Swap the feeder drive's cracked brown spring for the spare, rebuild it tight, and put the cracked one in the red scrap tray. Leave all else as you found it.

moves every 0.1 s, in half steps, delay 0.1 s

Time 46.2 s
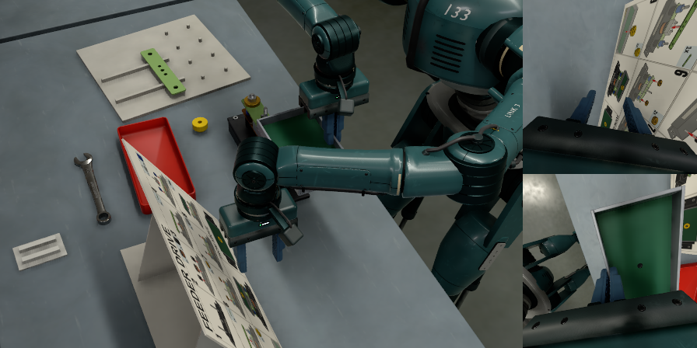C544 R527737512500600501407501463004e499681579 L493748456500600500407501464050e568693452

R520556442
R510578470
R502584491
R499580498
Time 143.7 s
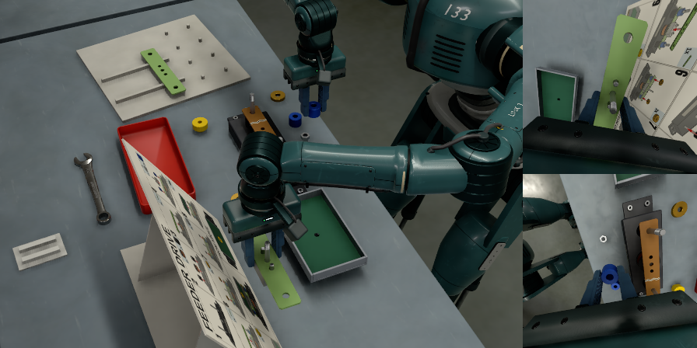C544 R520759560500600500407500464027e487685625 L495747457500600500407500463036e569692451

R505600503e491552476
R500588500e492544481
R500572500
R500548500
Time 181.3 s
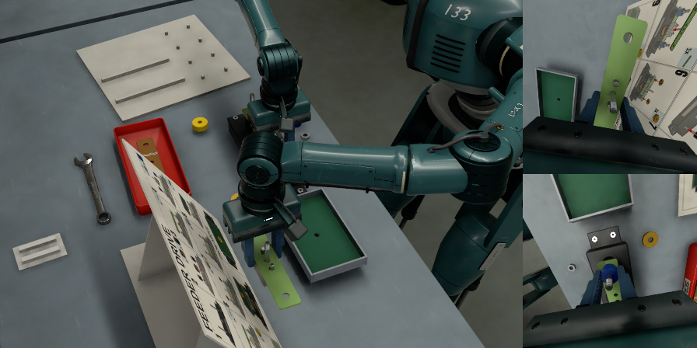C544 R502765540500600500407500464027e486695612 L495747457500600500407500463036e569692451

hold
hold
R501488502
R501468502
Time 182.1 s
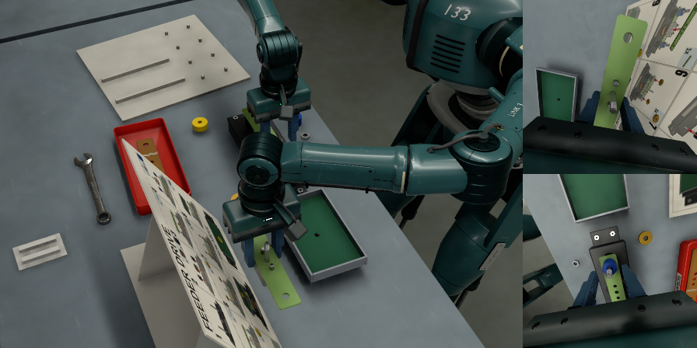C544 R502755540500600500407500464042e487688614 L495747457500600500407500463036e569692451

R515472562e503484560
R518486587
R523496604
R524500608
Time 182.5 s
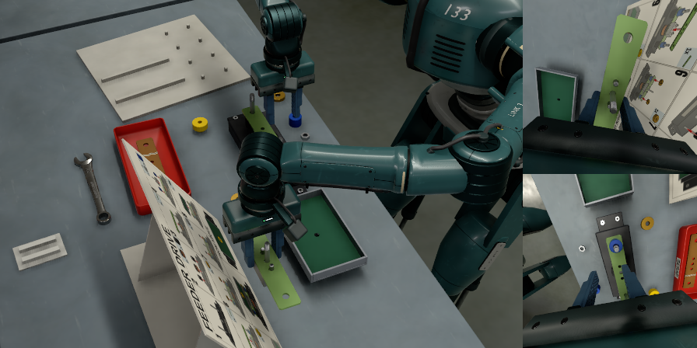C544 R505750555500600500407500464042e488686631 L495747457500600500407500463036e569692451

R524502606
R523504604
R521514590
R516528568
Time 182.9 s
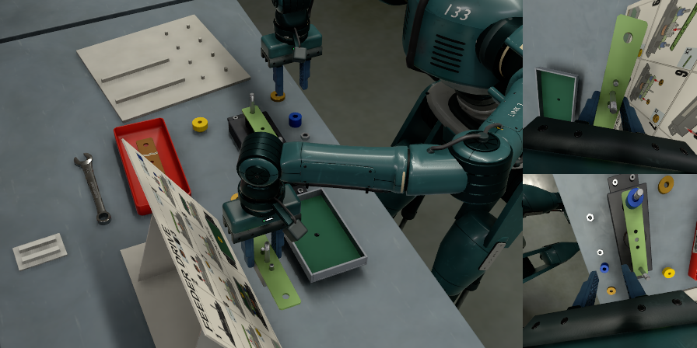C544 R510750577500600499407499464042e495690652 L495747457500600500407500463036e569692451

R509550543e519520536
R503572518
R501580504
R500574500
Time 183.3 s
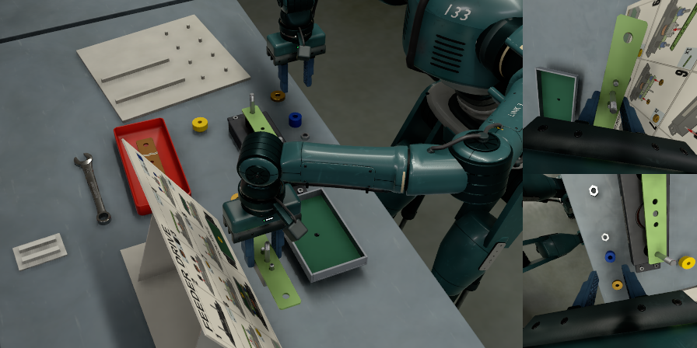C544 R512762584500600500407500463042e496695656 L495747457500600500407500463036e569692451

R500556500
R501540502
R500522500
R500508500
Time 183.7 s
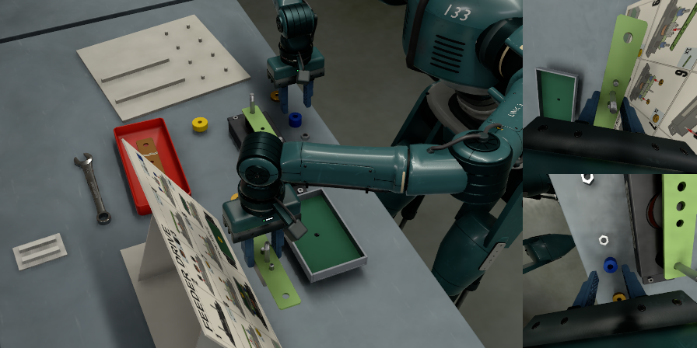C544 R512773584500600500407500464042e495700655 L495747457500600500407500463036e569692451

hold
hold
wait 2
R500520500
R500536500
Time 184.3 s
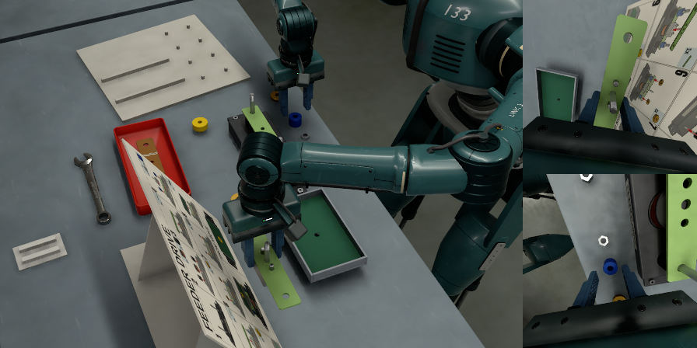C544 R512774584500600500407500463042e495700655 L495747457500600500407500463036e569692451

R499538502
R499528502
R500516500
hold
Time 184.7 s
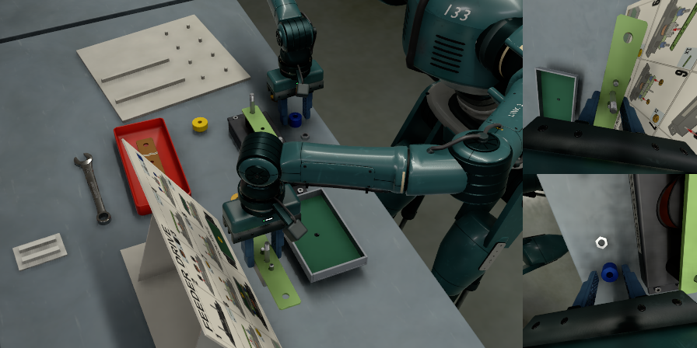C544 R512781584500600500407500463042e495703654 L495747457500600500407500463036e569692451

hold
R501500502500500500460
R501500502500500500460
R500500500500500500460
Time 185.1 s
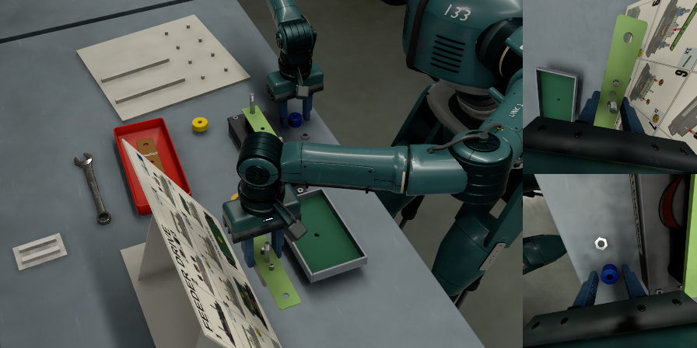C544 R511782584500600500407500463036e495703654 L495747457500600500407500463036e569692451

hold
hold
hold
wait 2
R502480501
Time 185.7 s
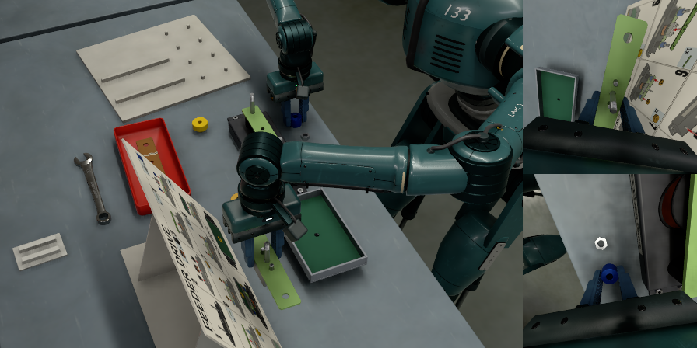C544 R511782584500600500407500463027e495703654 L495747457500600500407500463036e569692451

R500456500e502476506
R498430501e507462510
R498410499
R493400498
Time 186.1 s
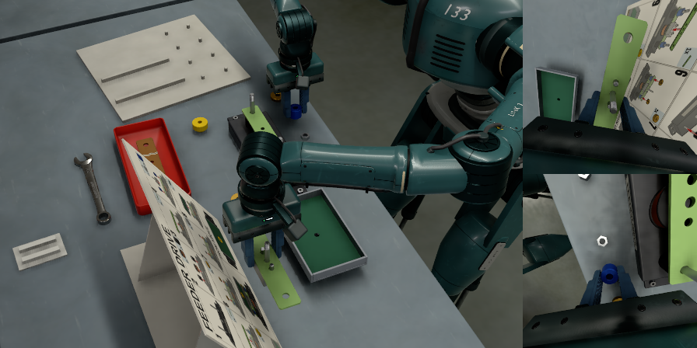C544 R511771584500600500407500464027e496697656 L495747457500600500407500463036e569691451

R486402494
R469414486
R452434481
R434464474e492480480
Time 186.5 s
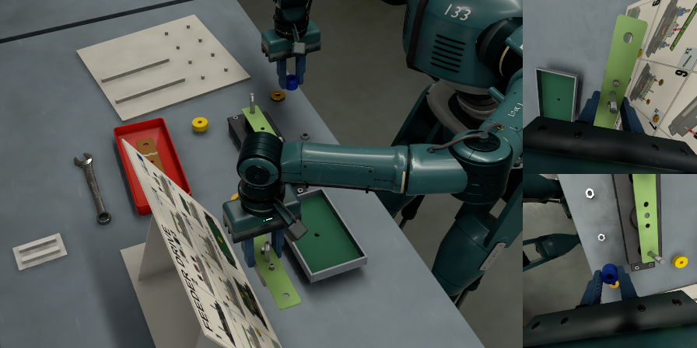C544 R507751582500600500407500464027e497690656 L495747457500600500407500463036e569691451

R424488471e487488471
R429504471
R443512478
R465516488
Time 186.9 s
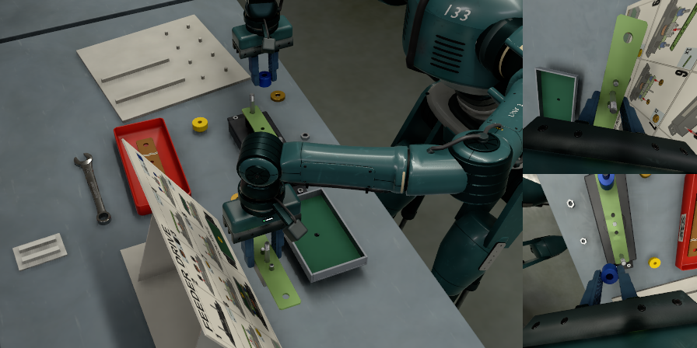C544 R492749576501600500407501464027e494689651 L495747457500600500407500463036e569692451

R484516494
R495512497
hold
hold
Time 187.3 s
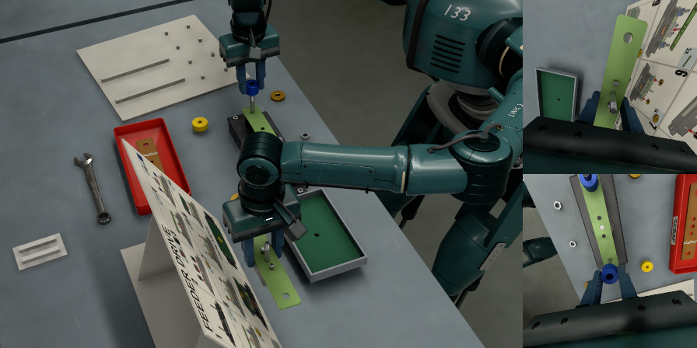C544 R489752575500600500407500464027e493690650 L495747457500600500407500463036e569692451

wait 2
R501500502
R499504502
R501520502
R501538502
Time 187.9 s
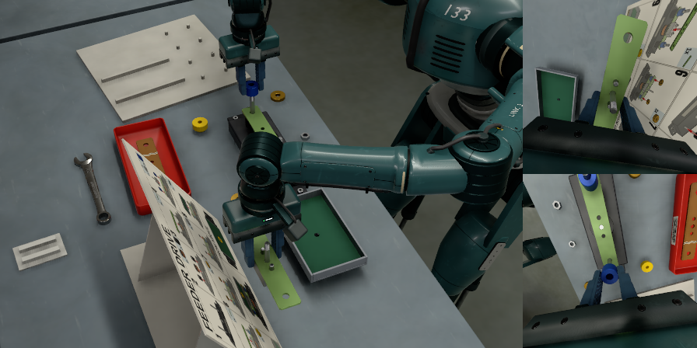C544 R488754575500600500407500464027e493691650 L495747457500600500407500463036e569692451

R502550499
R500552500
R500542500
R500528500
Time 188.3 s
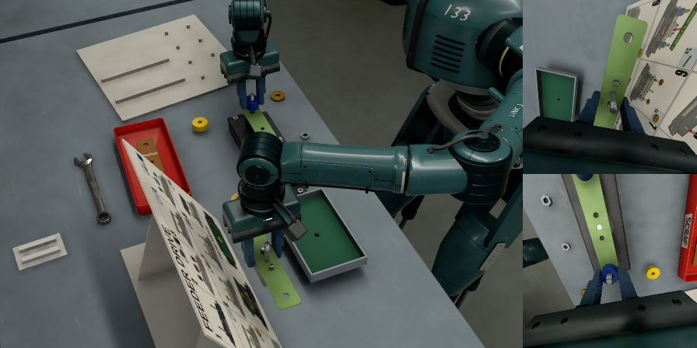C544 R488764575500600500407500464027e493695649 L495747457500600500407500463036e569692451

R500514500
hold
hold
R501500502500500500515
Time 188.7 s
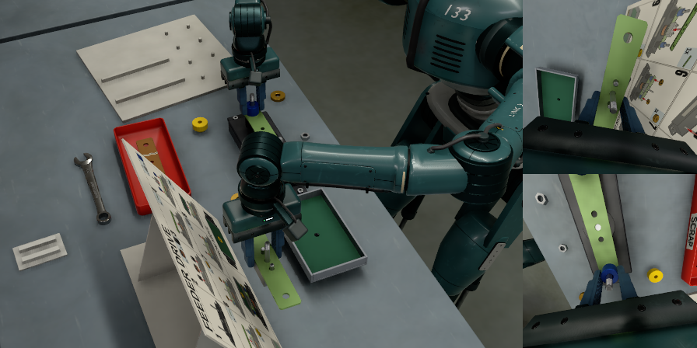C544 R488765575500600500407500464027e492696649 L495747457500600500407500463036e569692451

hold
R500500500
hold
R500488500 L502496512
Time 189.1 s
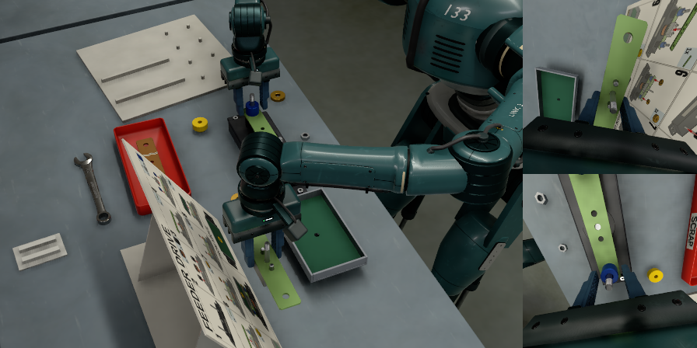C544 R488766575500600500407500464042e492696649 L495747457500600500407500463036e569692451

R500466500e502478501 L500496535
R500446500500500500504 L501496565
R502438501 L501496592
R507444517 L499496609
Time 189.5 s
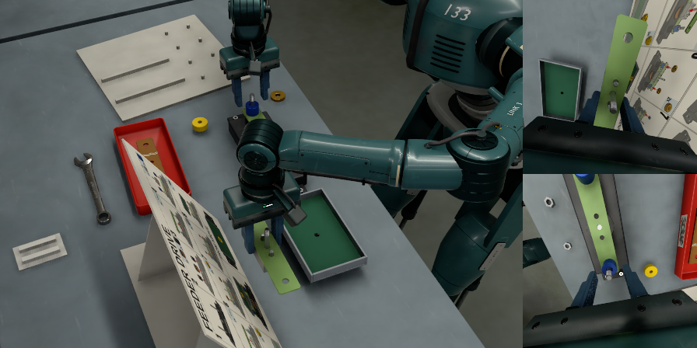C544 R489756575500600500407500464046e493691650 L495747469500600500407500463036e568691452

R518458540 L500496617
R530476570 L500496617e466488531
R540490592 L502496616e463486536
R545498601 L502496616e460490541
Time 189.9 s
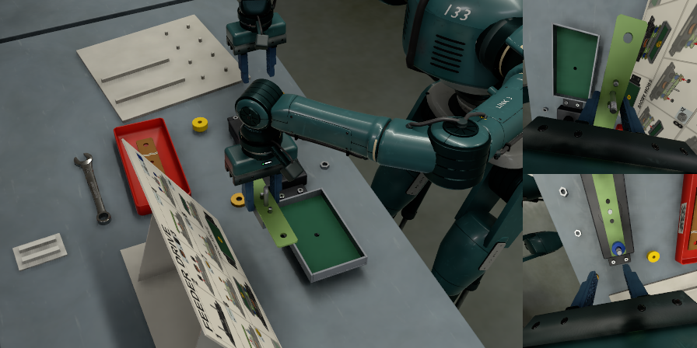C544 R494750588500600500407500464046e501691663 L494746493500600500407500463036e561689459

R545504599 L502498616e458494546
R536518583 L499498615e455494553
R526534559 L499498615e455492559
R515558535 L499498615
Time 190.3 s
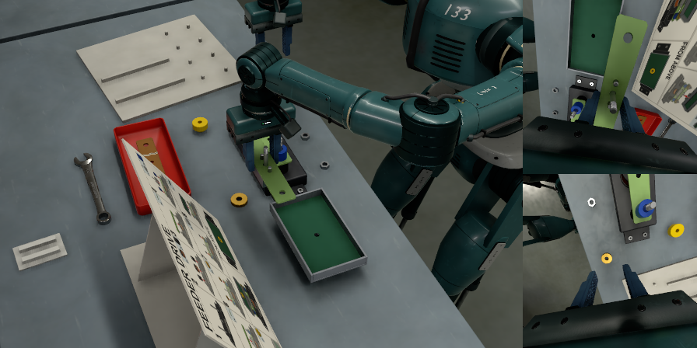C544 R502754606500600500407500464046e517698680 L494747518500600500407500463036e551688470

R507582515 L499496615
R503590503 L501496615
R500582500 L501496615
R500564500 L501498608
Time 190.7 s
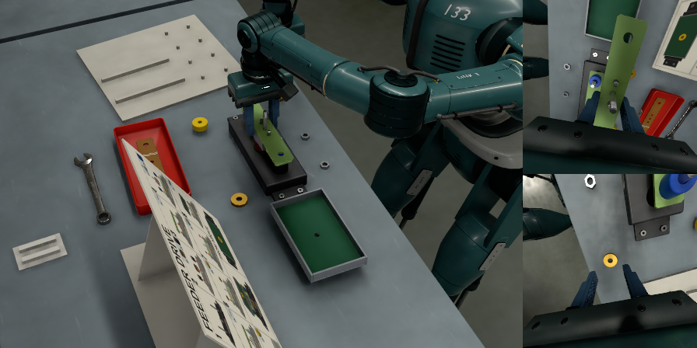C544 R503771607501600500407501463046e517701680 L494746542500600500407500463036e543687486

R500544500 L500500598
R500524500 L500504577
L500508554
L501520531
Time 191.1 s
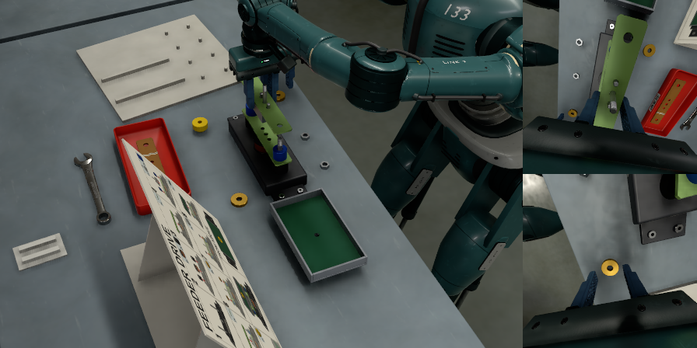C544 R503777608500600500407500463046e516702679 L493748559500600499407499463036e538688499

L502536512
L501542502
L499536498
L500522500499500498500
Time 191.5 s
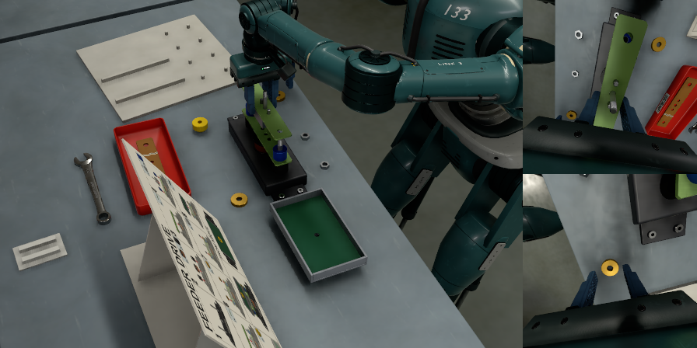C544 R503777607500600500407500463046e516702679 L493756561499600500407499464036e538693500

hold
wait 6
L502498499
L502500499
L502512499
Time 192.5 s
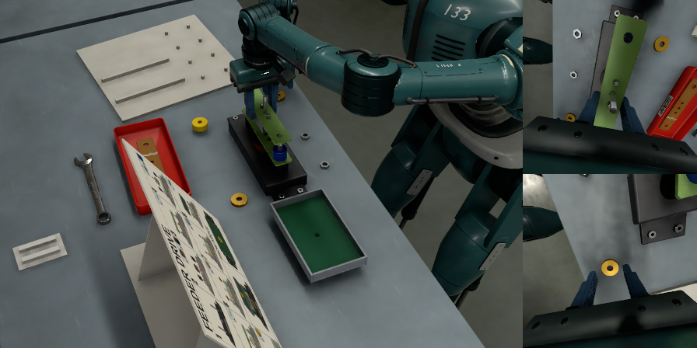C544 R503777608500600500407500463046e516702679 L494757561500600500407500464036e538693501

L500522500
L501524502
L500518500
L502510499
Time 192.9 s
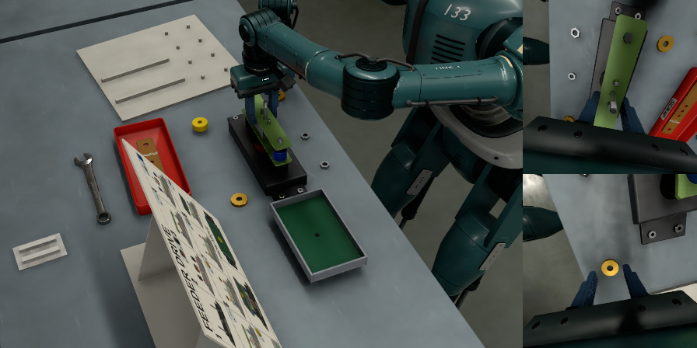C544 R503777607500600500407500463046e516702679 L494762561500600500407500464036e537696501

hold
hold
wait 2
L500504500
L500510500
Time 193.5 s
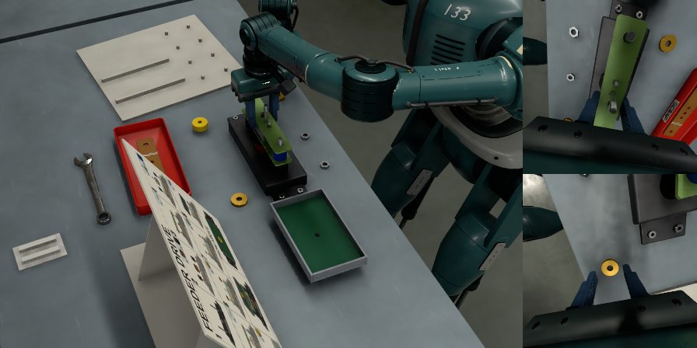C544 R503777607500600500407500463046e516702679 L494763561500600500407500464036e537696501

L500510500500500500500
hold
hold
L500502500500500500514
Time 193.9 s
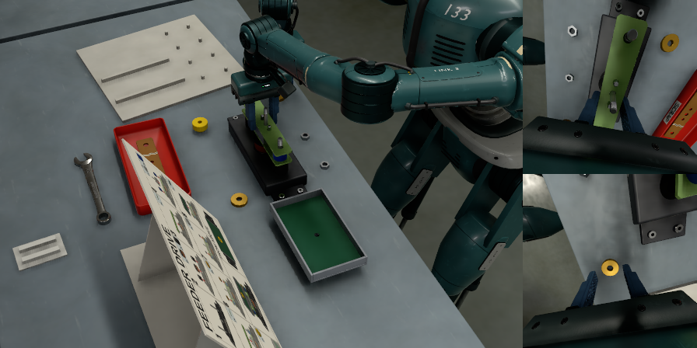C544 R503777607500600500407500463046e516702679 L494765561500600500407500463036e537697501

hold
hold
hold
R500508500 L500488500
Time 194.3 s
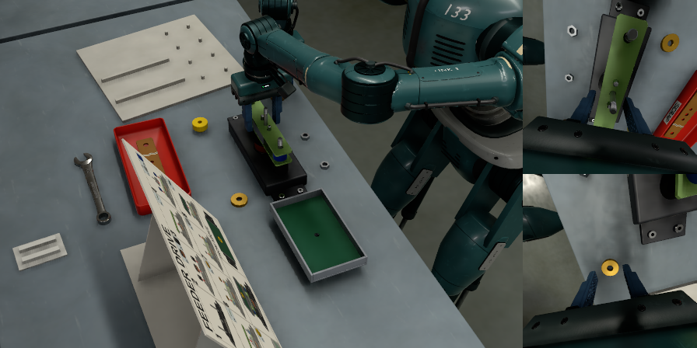C544 R503777608500600500407500463046e516702679 L494765561500600500407500463050e537697501

R500520500 L500468500
R500526500 L500444500
R500524500 L502428499
R500516500 L500428494
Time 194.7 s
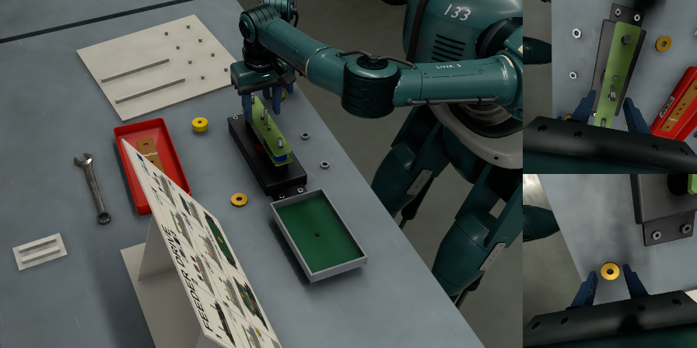C544 R503782608500600500407500463046e515703678 L494754561500600500407500463050e538692500

L500442485
R500500500500500500460 L499460463
R500500500500500500460 L499476429
R499500498501500502460 L500488404
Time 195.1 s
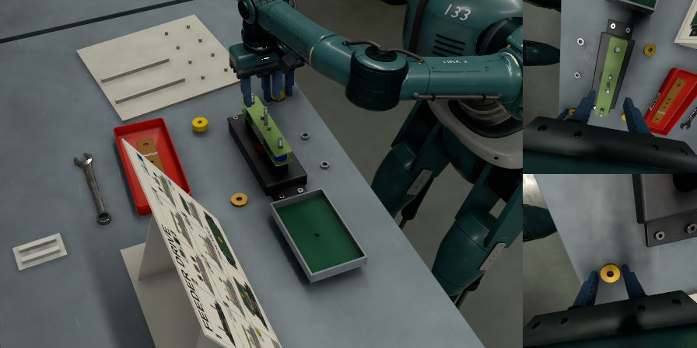C544 R503783608500600500407500463034e514703678 L494745553500600500407500463050e540687494

R499500498501500502466 L501496391
R500500500500500500500 L500500389
L499500387
L500500389
